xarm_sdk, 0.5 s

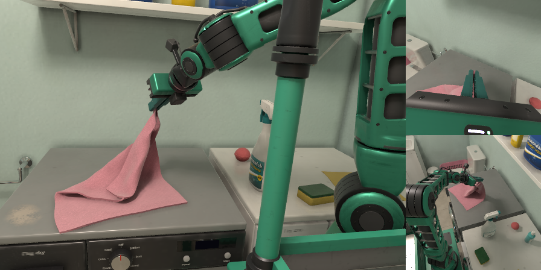R 652 363 1090, 78 32 -54, 37 -93 0, 5. Camera -219 408 1266, 94 -21 -28, -20 -98 7
arm.set_servo_cartesian([652.4, 363.3, 1090.2, -180.0, -57.5, 22.0])
arm.set_gripper_position(32)

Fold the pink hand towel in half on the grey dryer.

arm.set_servo_cartesian([693.8, 362.4, 1089.8, -180.0, -61.3, 20.2])
arm.set_gripper_position(22)
